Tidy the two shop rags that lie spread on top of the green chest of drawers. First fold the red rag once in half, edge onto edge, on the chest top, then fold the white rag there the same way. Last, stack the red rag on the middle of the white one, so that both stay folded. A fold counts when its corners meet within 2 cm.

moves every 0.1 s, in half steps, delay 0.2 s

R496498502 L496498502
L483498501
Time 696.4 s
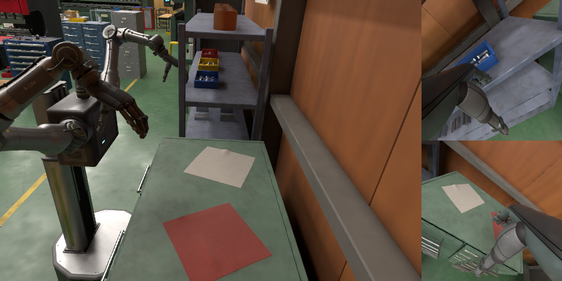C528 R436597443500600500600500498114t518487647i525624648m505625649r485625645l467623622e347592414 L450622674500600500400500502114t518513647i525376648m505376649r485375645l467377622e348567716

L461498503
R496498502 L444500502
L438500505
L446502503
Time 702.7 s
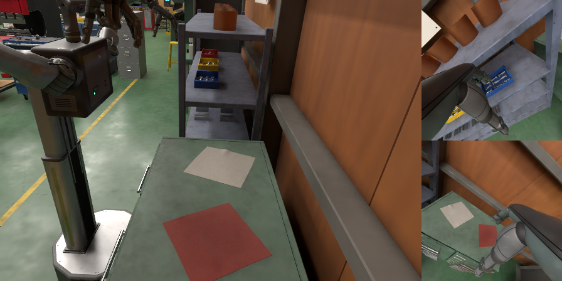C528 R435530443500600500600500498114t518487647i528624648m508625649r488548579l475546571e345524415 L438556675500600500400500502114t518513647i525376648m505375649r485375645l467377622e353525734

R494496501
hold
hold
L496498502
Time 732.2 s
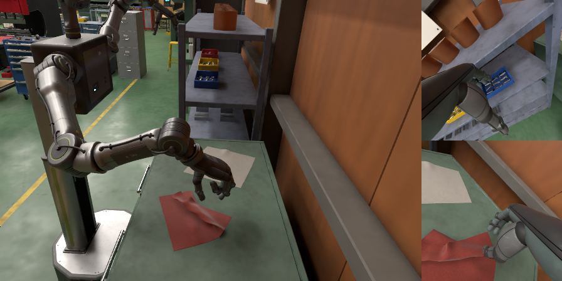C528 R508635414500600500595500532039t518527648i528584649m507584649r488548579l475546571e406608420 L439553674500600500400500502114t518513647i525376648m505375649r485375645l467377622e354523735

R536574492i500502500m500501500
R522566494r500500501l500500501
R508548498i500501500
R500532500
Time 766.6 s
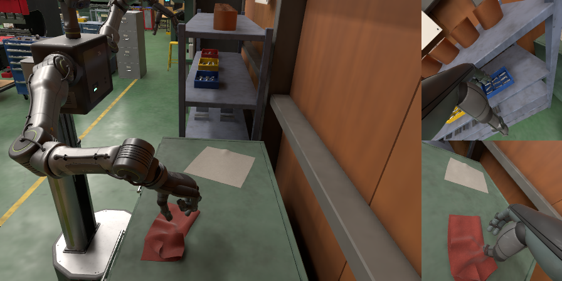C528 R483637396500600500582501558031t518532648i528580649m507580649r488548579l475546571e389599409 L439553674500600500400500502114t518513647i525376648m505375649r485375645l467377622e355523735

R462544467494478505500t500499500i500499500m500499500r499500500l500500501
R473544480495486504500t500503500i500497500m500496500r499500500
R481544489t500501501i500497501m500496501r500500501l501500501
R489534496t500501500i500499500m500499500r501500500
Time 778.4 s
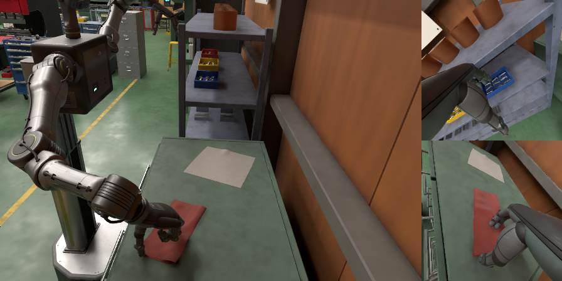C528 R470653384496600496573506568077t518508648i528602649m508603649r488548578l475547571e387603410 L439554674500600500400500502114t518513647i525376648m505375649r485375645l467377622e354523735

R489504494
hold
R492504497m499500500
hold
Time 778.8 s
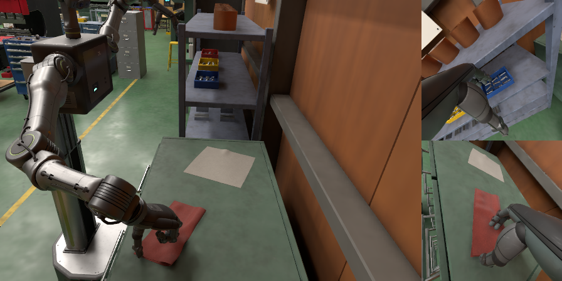C528 R469653383496600496573506568075t518508648i528602649m508601649r488548578l475547571e386602409 L439554674500600500400500502114t518513647i525376648m505375649r485375645l467377622e354523735

hold
Rm500501500
Ri500501500
R498496501500500500500i500498500m500498500
R498480501502500499500t500504499i500495500m500494500
R499460503504500498500t500507500i500491500m500491500
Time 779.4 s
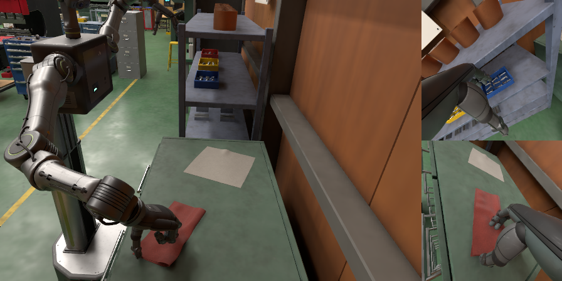C528 R469653383496600496573506568076t518508648i528602649m507602649r488548578l475547571e385602409 L439554674500600500400500502114t518513647i525376648m505375649r485375645l467377622e355523735

R506436517505498496500t500510500i500490500m500490500
R516424534506500493500t500511500i500489500m500490500
R533434560504510494500t500510500i500494500m500495500
R545454581503522496500t500509500i500495500m500495500
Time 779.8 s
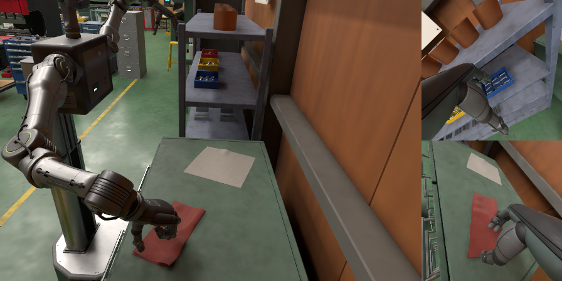C528 R470646383497600498573503568057t518517648i528592649m507591649r488548578l475547571e385600408 L439553674500600500400500502114t518513647i525376648m505375649r485375645l467377622e354523735

R558472599502528499500t500503500i500496500
R564480609502528499500t500503500
R570482615502528499500t500505499i500497500m500497500r500500499
R570482617502528499500t500501500i500499500m500499500r500499500
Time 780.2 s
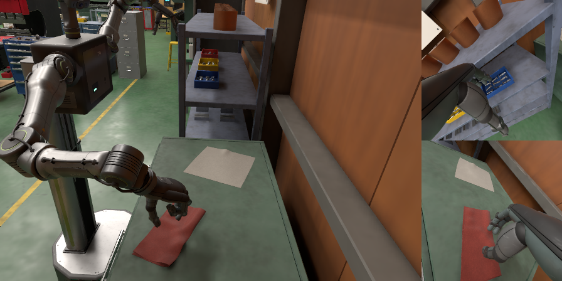C528 R478639396499600499581501559041t518526648i528585649m507585649r488548578l475547571e383599407 L438553674500600500400500502114t518513647i525376648m505375649r485375645l467377622e354523735

R570482617501528497500r500500501
R570482617501526497500t500499500i500501500r500500501
R570482617499526498500
R570482617499526498500
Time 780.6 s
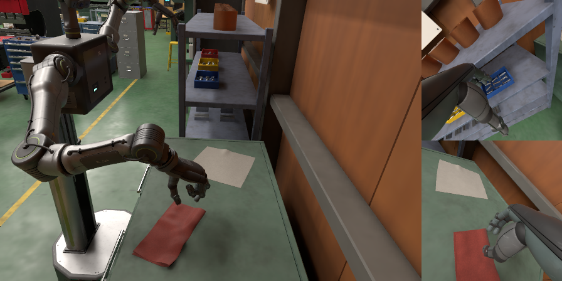C528 R490637415499600500589501545038t518528648i528583649m507583649r488548579l475546571e388605411 L439554674500600500400500502114t518513647i525376648m505375649r485375645l467377622e354523735

R570484617500528500500
R570488617500528500500
R570494617500530500500
R570500617499530498500
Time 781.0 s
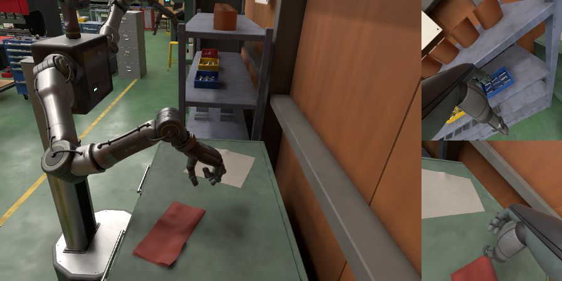C528 R503634435499600500595501530038t518528648i528584649m507583649r488548579l475546571e401613419 L439554674500600500400500502114t518513647i525376648m505375649r485375645l467377622e354523735

R570506615499532498500
R570512615499534498500
R570516615499534498500
R570516615499534498500
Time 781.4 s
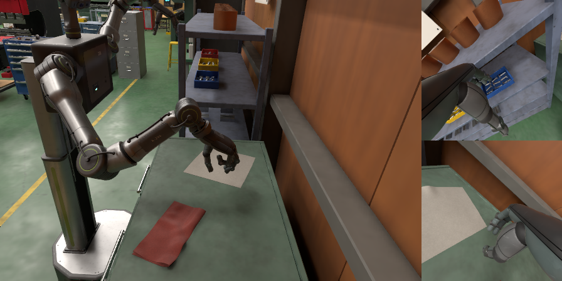C528 R515635454499600500599501513038t518528648i528584649m507583649r488548579l475546571e417623435 L439554674500600500400500502114t518513647i525376648m505375649r485375645l467377622e354523735

R570516615497532499500
R570516615498532501500
R570518615498532501500
R568518612498534501500
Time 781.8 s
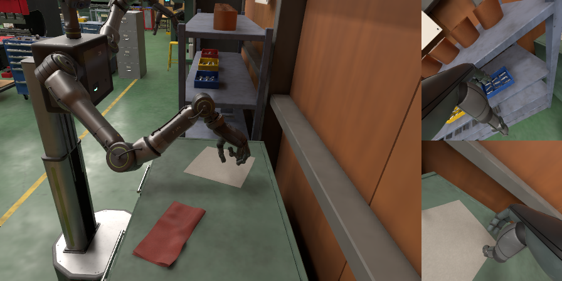C528 R528637473499600500600501493038t518528648i528584649m507583649r488548579l475546571e431630456 L439554674500600500400500502114t518513647i525376648m505375649r485375645l467377622e354523735

R563518605497532499500
R555516594497528499500
R545512576499522498500
R537510560499518498500
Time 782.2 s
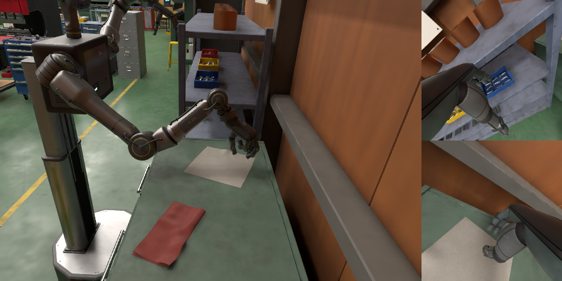C528 R539640492499600501596501474038t518528648i528584649m507583649r488548579l475546571e442631480 L439554675500600500400500502114t518513647i525376648m505375649r485375645l467377622e354523735

R526508541499512498500
R517506527499508498500
hold
hold
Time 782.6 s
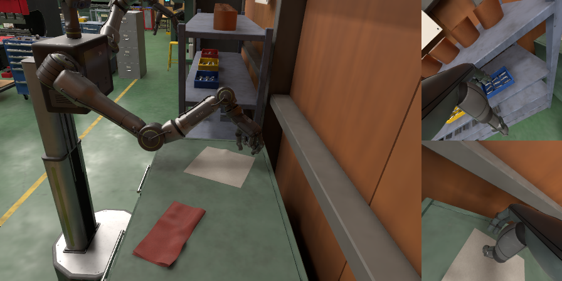C528 R546642502499600500593501464038t518528648i528584649m507583649r488548579l475546571e447628494 L439554675500600500400500502114t518513647i525376648m505375649r485375645l467377622e354523735

hold
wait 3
R497500495
R497500493
hold
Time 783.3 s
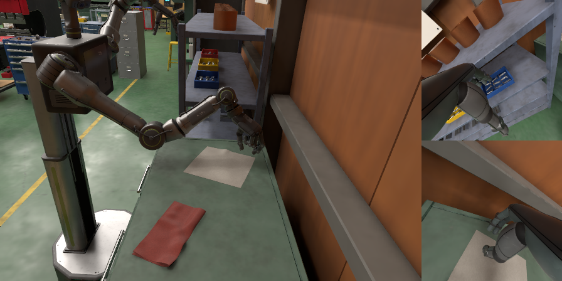C528 R547642503500600500593500463038t518528648i528584649m507583649r488548579l475546571e448628496 L439554675500600500400500502114t518513647i525376648m505375649r485375645l467377622e354524735

hold
hold
hold
R495514494499502498500
R492530488
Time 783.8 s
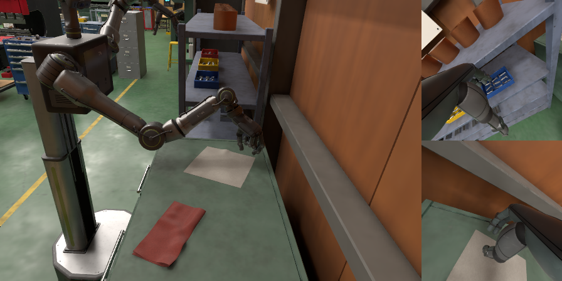C528 R547643503500600500593500463038t518528648i528584649m507583649r488548579l475546571e448628495 L439554675500600500400500502114t518513647i525376648m505375649r485375645l467377622e354523735

R492544488499502498500
R493546490
R495538494499500498500
R496528495
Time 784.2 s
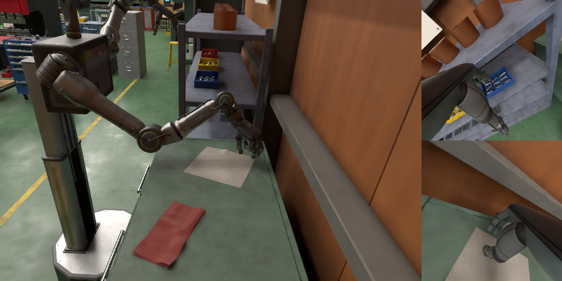C528 R546648502500600500592500462038t518528648i528584649m507583649r488548579l475546571e446631495 L439554675500600500400500502114t518513647i525376648m505375649r485375645l467377622e354523735

hold
hold
hold
hold
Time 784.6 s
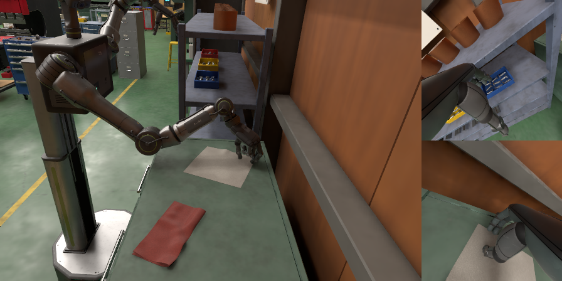C528 R546652501501600499593499462038t518528648i528584649m507583649r488548579l475546571e444634495 L439554675500600500400500502114t518513647i525376648m505375649r485375645l467377622e354524735

R497500499
R497504499
R497508499
R496510497
R496512497
hold
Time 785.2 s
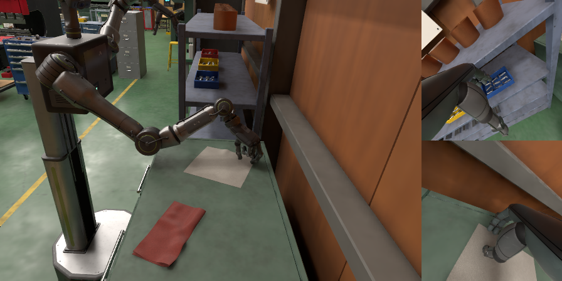C528 R546653501501600499592499462038t518528648i528584649m507583649r488548579l475546571e443634496 L439554675500600500400500502114t518513647i525376648m505375649r485375645l467377622e354523735

Rm501501500
Rt500499501
hold
Rm500501501
Ri501500500
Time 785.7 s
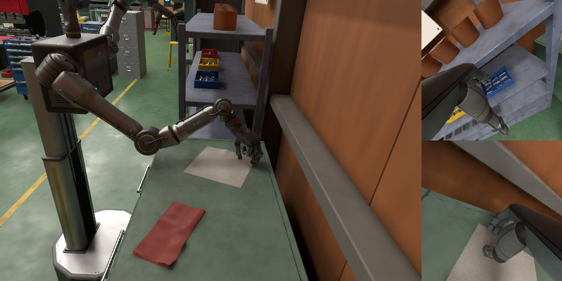C528 R546653501502600499593498462038t518528648i528584649m508584649r488548579l475546571e443634496 L438554675500600500400500502114t518513647i525376648m505375649r485375645l467377622e354523735

hold
hold
R496512495500496500500t500498500
R493512494500492500500
R489510492500486500500m499501500
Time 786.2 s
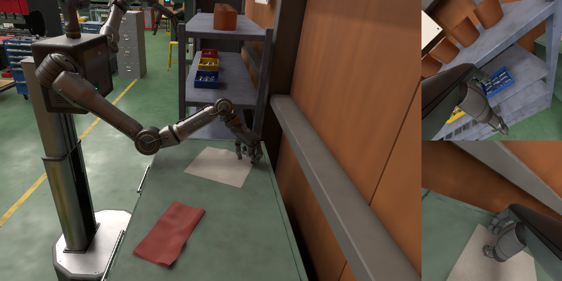C528 R546653501501600499593499462038t518528648i529584649m508584649r488548579l475546571e444634496 L438554675500600500400500502114t518513647i525376648m505375649r485375645l467377622e354523735

R487510491500480500500i499500500
R483510488501476502500
R482510486501474502500
R482510486501474502500t497497501m500500501
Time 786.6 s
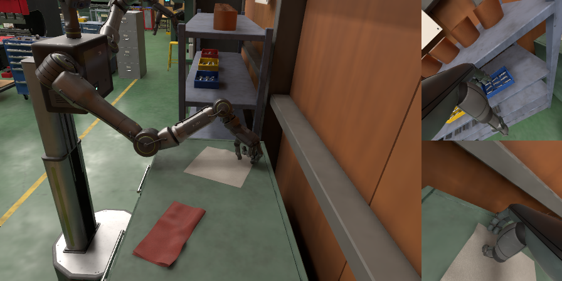C528 R545653501502600499595498470038t520529648i528584649m507584649r488548579l475546571e443635494 L439554675500600500400500502114t518513647i525376648m505375649r485375645l467377622e354523735

R482510486500474500500
R483510488500474500500
R483510488501474502500t497496500m501500500
R483510488501474502500t496496500
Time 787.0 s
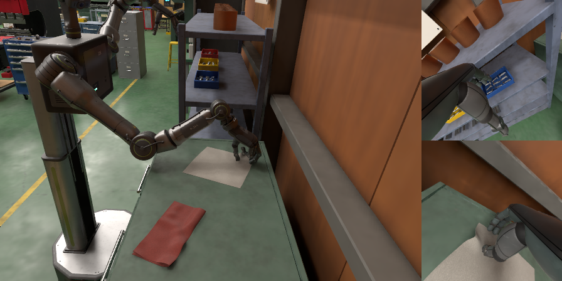C528 R543653500502600499599498485038t519529648i528584649m507584649r488548579l475546571e441636489 L438554675500600500400500502114t518513647i525376648m505375649r485375645l467377622e354523735

R482510486501476502500
R482510486500476500500
R483510488500478500500
R486510489500482500500t498496500i501500500
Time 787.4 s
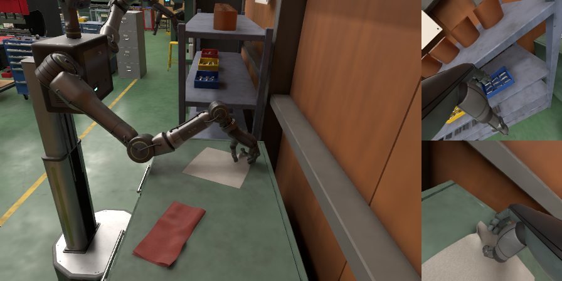C528 R541653498501600499600499499038t518528648i528584649m508584649r488548579l475546571e439637484 L439554675500600500400500502114t518513647i525376648m505375649r485375645l467377622e354523735

R489510492501488502500
R492510493
R495510494501496502500
Rm499501501
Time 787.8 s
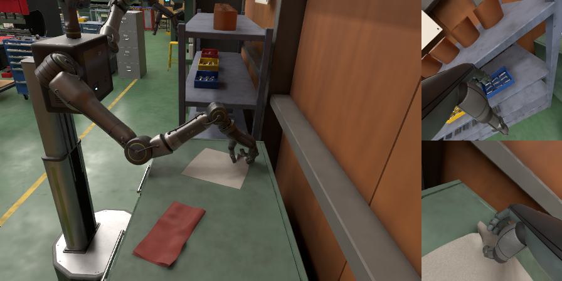C528 R540653497502600499600498509039t517527648i529584649m508584649r488548579l475546571e438637481 L439554675500600500400500502114t518513647i525376648m505375649r485375645l467377622e354523735

Rt501502500i499499500m499499500r500500499
Rt501507499i499496499m500497499r500500497l500500498
Rt502512498i499495499m500495498r500500496l501500497
hold
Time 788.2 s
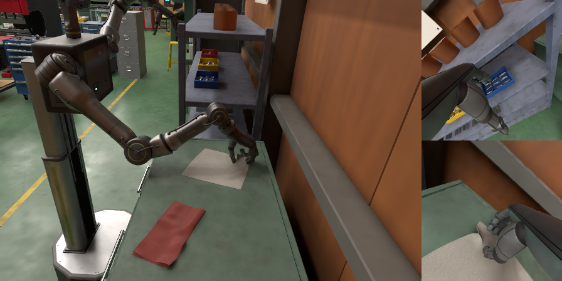C528 R540653497502600500599498510039t517527648i528584649m507583649r488548578l475546571e438637481 L439554675500600500400500502114t518513647i525376648m505375649r485375645l467377622e354523735

Rt501506499r500500496l501501497
Rt500500501m500499501l501500497
Rt499497501i500500501m500500501r500500497l500500497
Rr500501497l500501498
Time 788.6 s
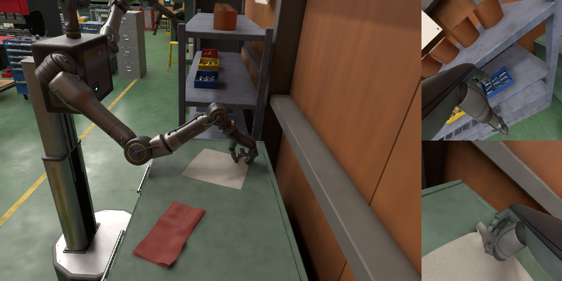C528 R540653497502600500599498510024t519537646i528579648m507579647r488548574l475547567e438637480 L439554675500600500400500502114t518513647i525376648m505375649r485375645l467377622e354523735

R494508496501506502500t500502500i500497500m500497500l500501498
R496510495501510502500r499501497l500501498
R496510497501516502500t500505500i500497500l500501498
R496512497500518500500t500505499i500497500m500498500r500501498l500501498
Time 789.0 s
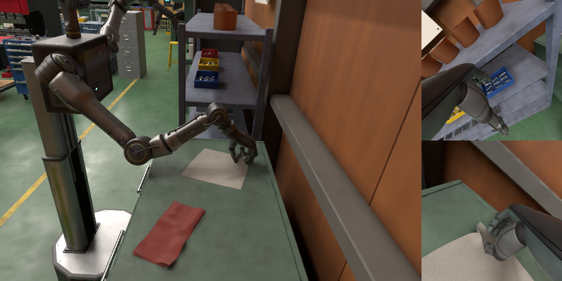C528 R540653497502600500600498508024t518536647i528578648m507577648r489548570l475548564e438637480 L439554675500600500400500502114t518513647i525376648m505375649r485375645l467377622e354523735

R497512499500518500500m500498500r500501498l500501498
R496512497500518500500t501505499i500497500m500497500r500502498
R496510497499518503500
R496510495499518503500i500498500m500498500r499502499
